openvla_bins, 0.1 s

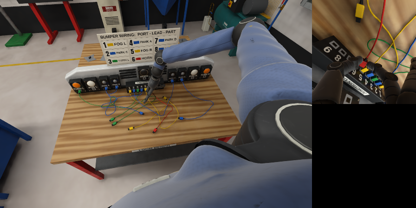R -32 -113 1126, -16 40 90, -54 73 -41, 64, tips 0 -15 178, 15 126 155, -15 18 179. Base. Head -30 53. Camera 1752, 0 -60 -80

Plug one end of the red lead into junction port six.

130 132 124 128 135 137 82 128 128 128 128 128 128 128 128 128 128 128 128 128 128
